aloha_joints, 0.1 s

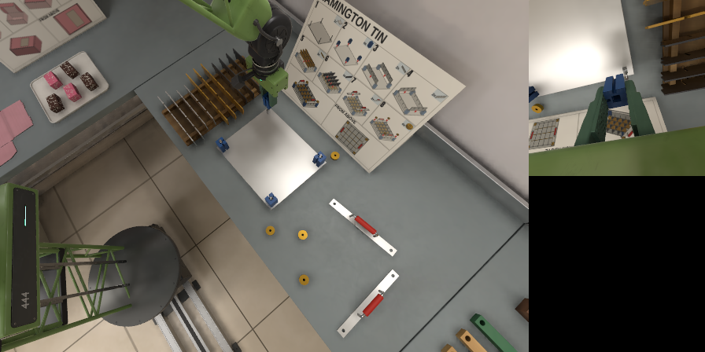R joints -18 50 94 -1 36 -4, 887 262 953, 0 -1 -100, -37 93 -1, 25. Torso joints 755. Base. Camera 778 -158 1556, 3 32 -95, 95 -32 -7
[-0.308, 0.878, 1.635, -0.011, 0.633, -0.065, 0.24, 0.755, 0.000, 0.000, 0.000]

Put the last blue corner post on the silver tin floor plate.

[-0.322, 0.881, 1.627, 0.007, 0.633, -0.066, 0.16, 0.755, 0.000, 0.000, 0.000]
